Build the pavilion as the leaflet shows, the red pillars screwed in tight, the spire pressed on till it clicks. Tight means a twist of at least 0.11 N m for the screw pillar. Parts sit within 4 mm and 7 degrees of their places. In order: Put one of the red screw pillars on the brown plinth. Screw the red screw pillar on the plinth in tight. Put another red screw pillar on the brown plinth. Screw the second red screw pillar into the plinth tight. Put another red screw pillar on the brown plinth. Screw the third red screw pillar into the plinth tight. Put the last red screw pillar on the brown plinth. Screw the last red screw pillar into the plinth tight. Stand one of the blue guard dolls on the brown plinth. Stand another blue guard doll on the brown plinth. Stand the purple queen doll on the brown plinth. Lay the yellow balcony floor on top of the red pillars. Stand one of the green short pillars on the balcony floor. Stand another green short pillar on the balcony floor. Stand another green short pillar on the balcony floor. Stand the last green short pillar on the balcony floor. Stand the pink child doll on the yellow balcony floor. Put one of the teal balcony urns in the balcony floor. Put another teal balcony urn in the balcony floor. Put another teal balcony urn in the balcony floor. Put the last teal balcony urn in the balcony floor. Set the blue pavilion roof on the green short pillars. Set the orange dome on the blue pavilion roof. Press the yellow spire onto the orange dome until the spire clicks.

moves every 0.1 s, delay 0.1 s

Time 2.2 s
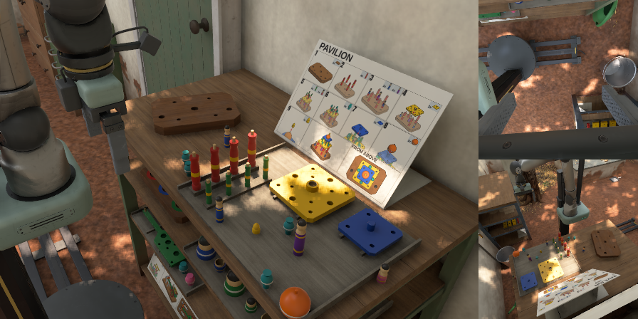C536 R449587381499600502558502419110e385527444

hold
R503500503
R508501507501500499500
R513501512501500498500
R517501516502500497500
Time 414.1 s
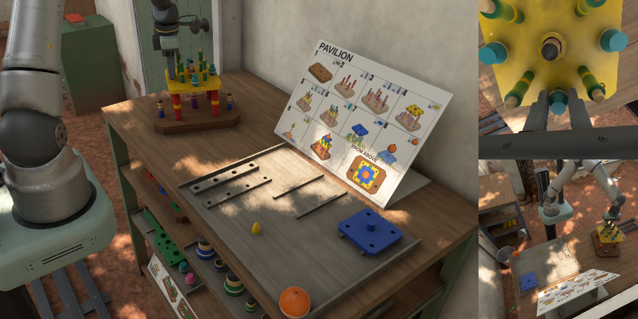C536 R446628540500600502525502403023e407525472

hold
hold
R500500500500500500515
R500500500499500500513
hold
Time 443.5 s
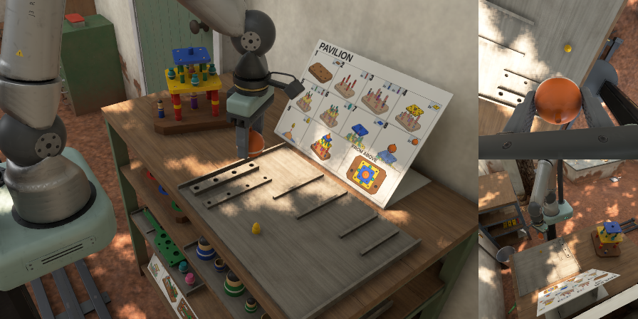C536 R503614427501600501457502410054e426509431

R487485536500491500500
R487486537500491500500
R487486539500491501500
R488485541501490501500
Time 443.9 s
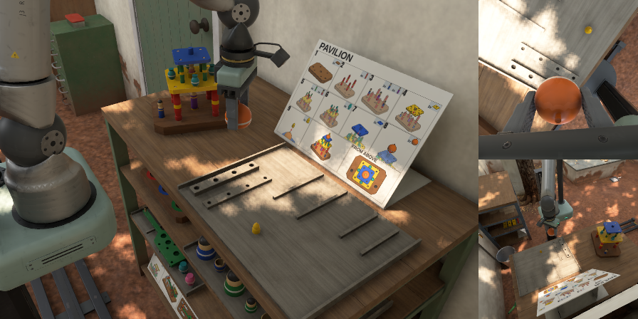C536 R497607443501600501471501404054e419507427

R488485540501490500500
R487485539500491500500
R487485539500491500500
R488486539500491500500
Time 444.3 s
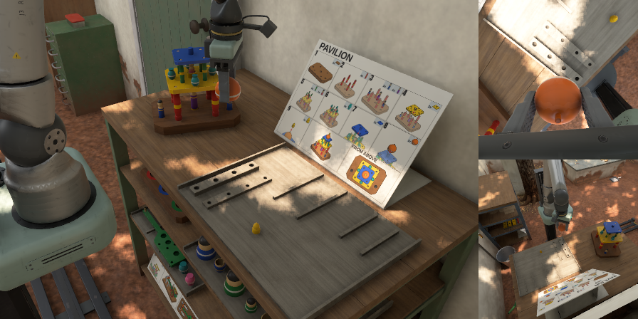C536 R491601461500600501485502401054e416506426

R487488538500491500500
R487491540500492500500
R487494540501493500500
R486496539501494501500e498504519
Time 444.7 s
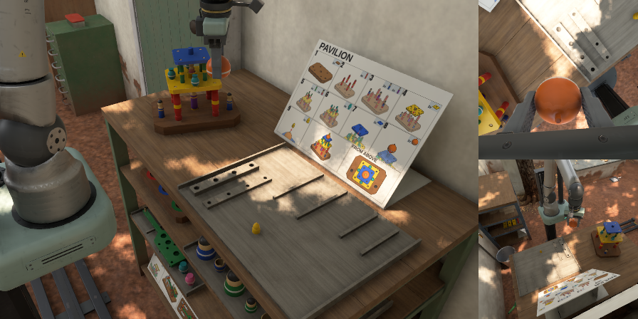C536 R485595478501600501499501400054e415507430

R486498539500495501500
R486500541500495500500
R487502540501496500500
R487503540501496500500
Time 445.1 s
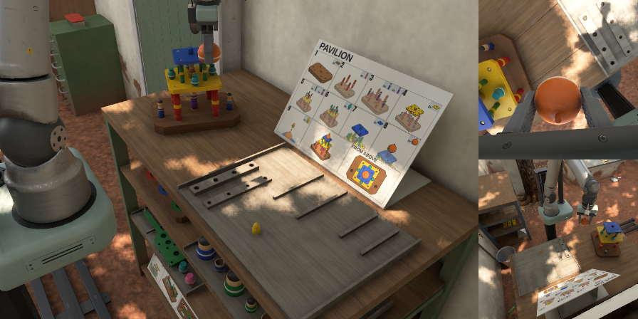C536 R478594495500600501507501400054e414509439

R486502541500496500500
R486500541500495500500
R485499541500495500500
R484499540501496500500
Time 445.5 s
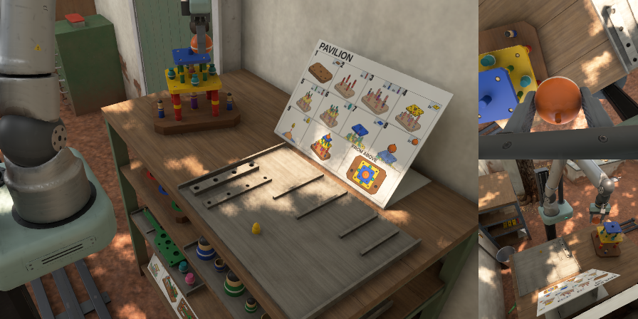C536 R472595513499600501514501401054e414512449

R485498541501496500500
R487498541500496500500
R487499542500496500500
R488501539500496500500
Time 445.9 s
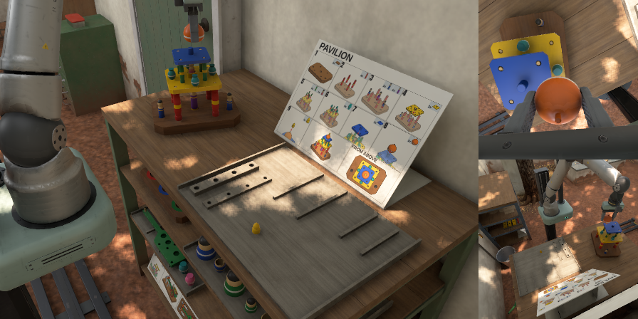C536 R465594531499600501520501402054e414518460

R491510528501497500500
R495520516501498500500e497510515
R497521506
R499516502
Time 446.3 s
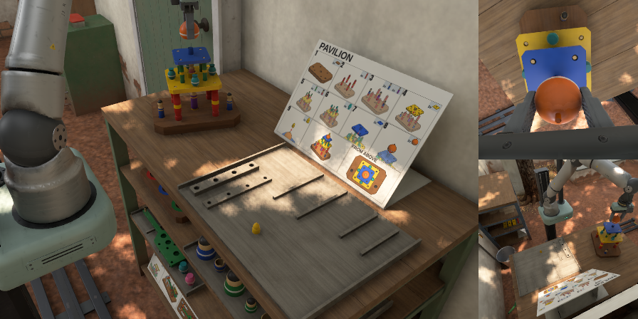C536 R461599544499600502524502403054e413524469

R500508500
hold
hold
hold
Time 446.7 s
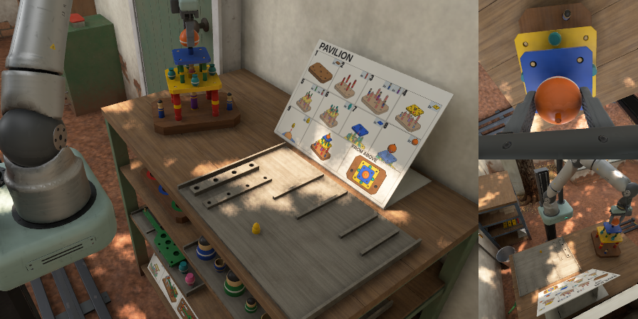C536 R461603544499600502525502403054e413524470

R501500499
R501501499
R501502499
R501502499
R501503500
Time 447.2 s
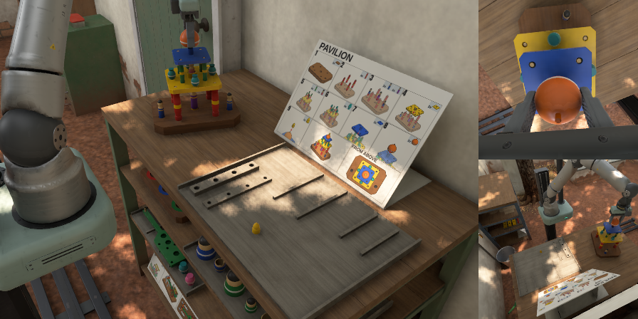C536 R461604544499600502525502403054e413524470

R501503501
R501502501
R501502501
hold
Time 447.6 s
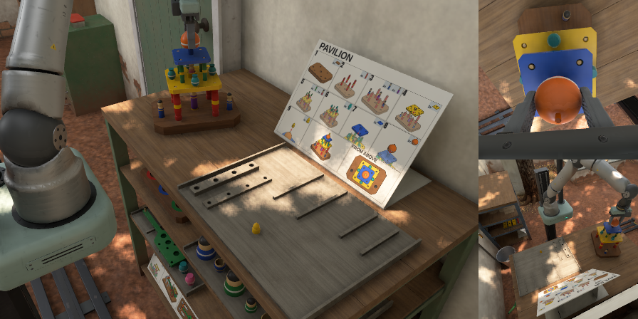C536 R461605544499600502525502403054e413525470

R500501500
hold
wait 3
R500501501
R500502501
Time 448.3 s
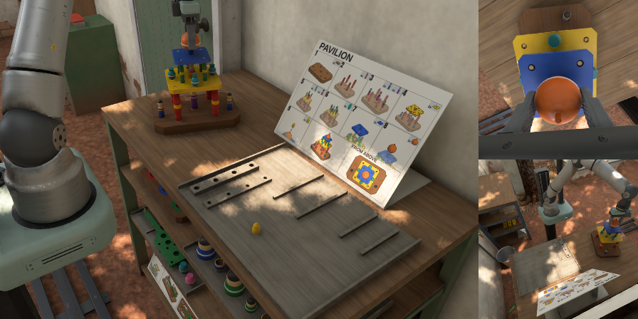C536 R461605544499600502525502403054e414525470

R500502500
R500502499
hold
R501501500
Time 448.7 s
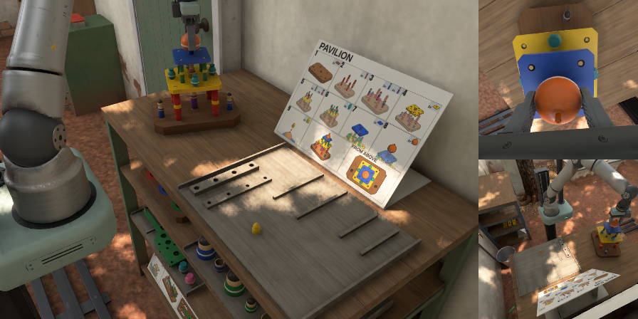C536 R461606544499600502525502403054e414525471

hold
R500501499
hold
R500500500
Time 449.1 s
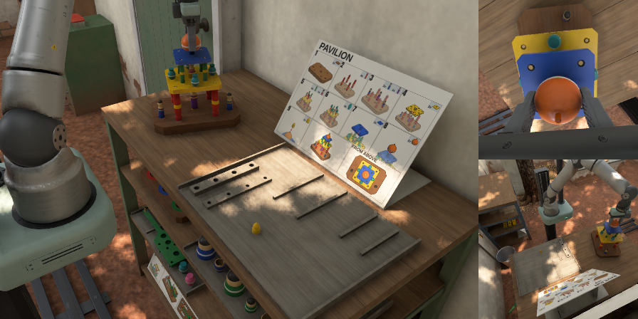C536 R462607544499600502525502403054e414525471

hold
hold
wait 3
R500501500
R500502500
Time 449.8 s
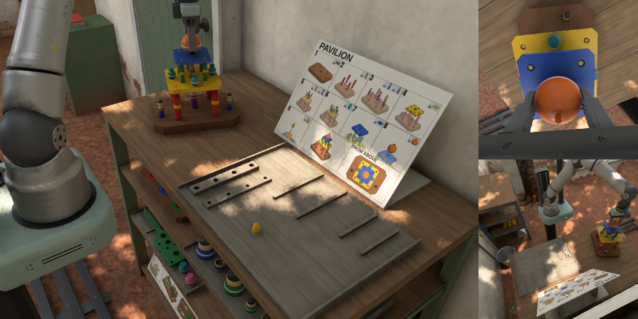C536 R462607544499600502525502403054e414525471

R500503500
R500503500
R500502500
R500502500
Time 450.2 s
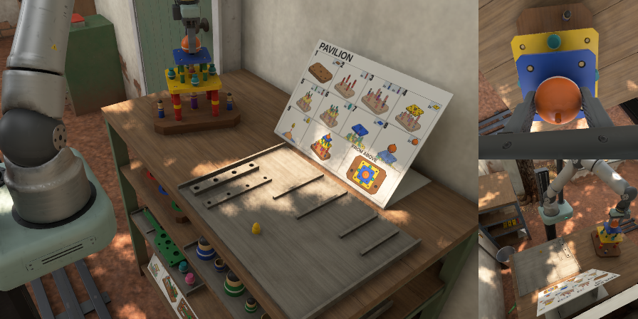C536 R462608544499600502525502403054e414525471

R500502500
hold
hold
R500500500
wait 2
R500501500
hold
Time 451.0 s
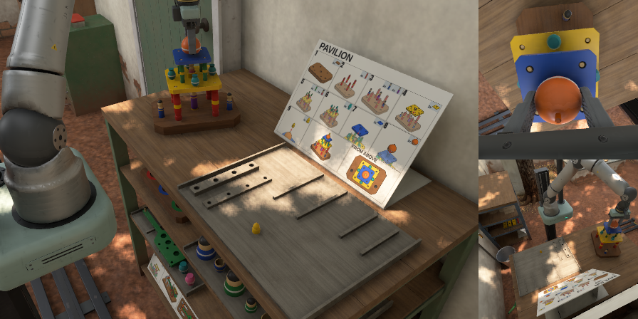C536 R461609544499600502525502403054e414526471

R500502500
R501502500
R501503500
R500503500
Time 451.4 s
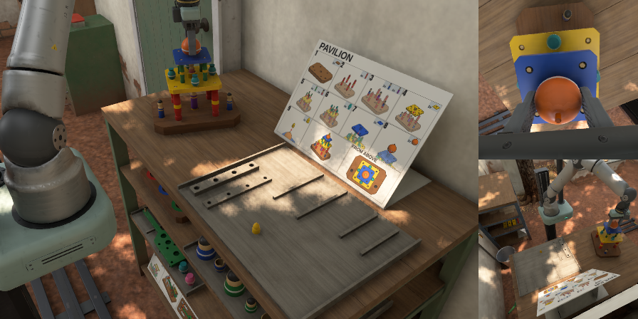C536 R462609544499600502525502403054e414526472

R500503500
R500502500
hold
R500501501
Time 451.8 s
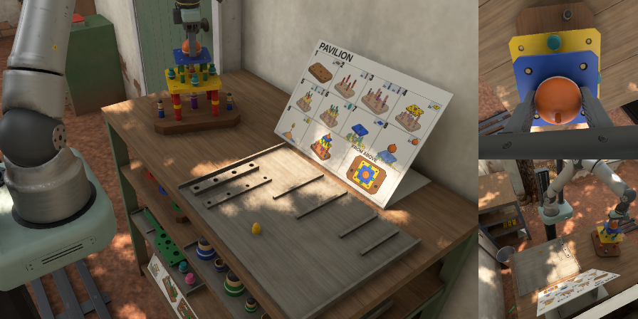C536 R462611544499600502525502403054e414526472

hold
R500501500
hold
hold
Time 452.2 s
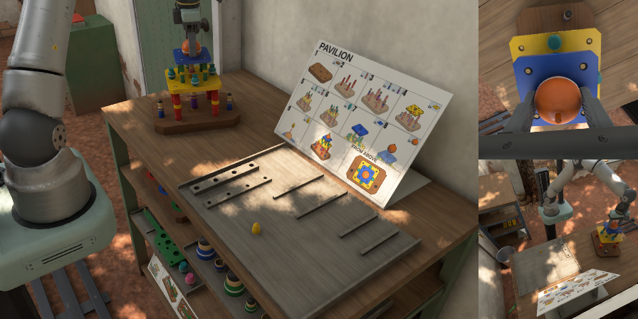C536 R462611544499600502525502403054e414526472

R500501500500500500516
hold
R499500500
hold
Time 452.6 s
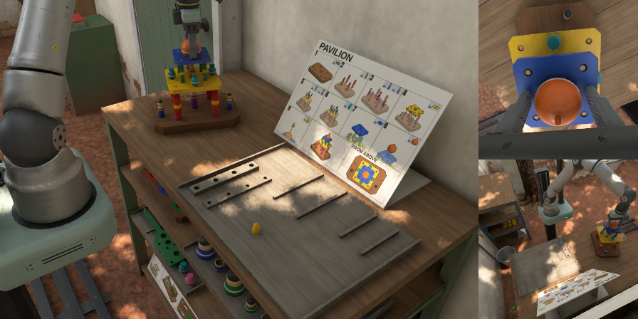C536 R462611544499600502525502403070e414526472

hold
hold
R500494500
R500486500
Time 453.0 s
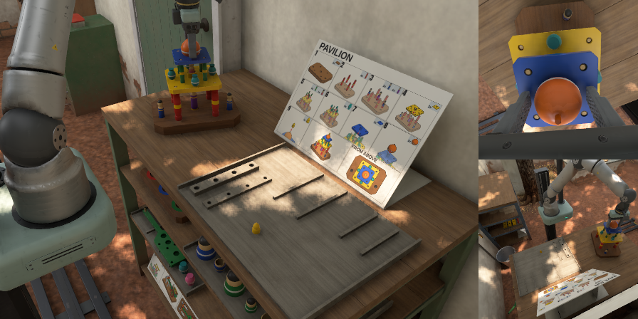C536 R461611544499600502525502403070e414526472

R499479501
R500474500500500500503
R503469493
R507467483500500500493
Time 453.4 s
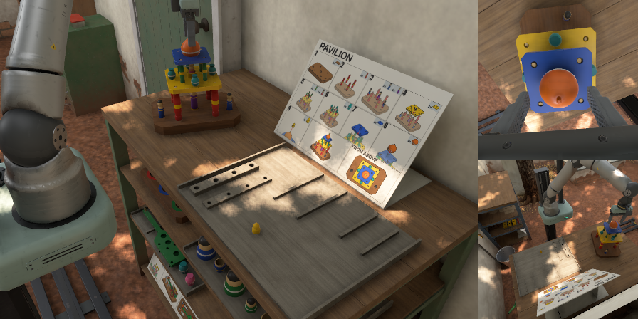C536 R461601544499600502525502403073e414524470

R510478470
R511494460500500500492
R514503457499500500497
R516506458499500500495
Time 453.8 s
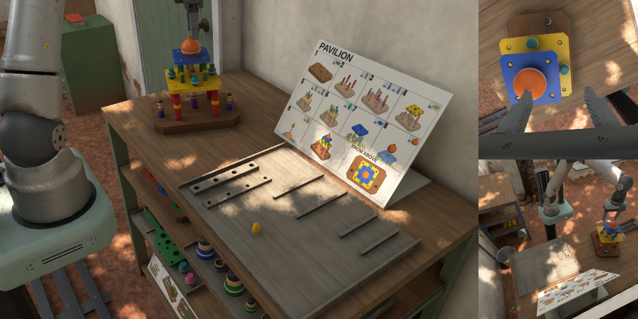C536 R466593530500600502525502403063e414518460

R516507459
R515505458
R514503457
R514503457500500500495
